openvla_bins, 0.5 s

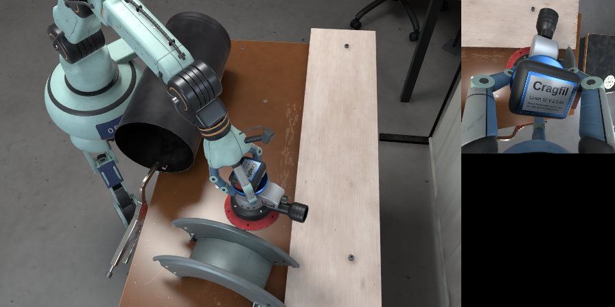R 33 68 972, 39 74 55, -62 65 -44, 59, tips 0 -40 147, 33 24 147, -25 18 148. Camera 1065, -8 -59 -81

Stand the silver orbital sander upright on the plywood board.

162 102 153 128 122 121 79 128 128 128 128 128 128 128 128 128
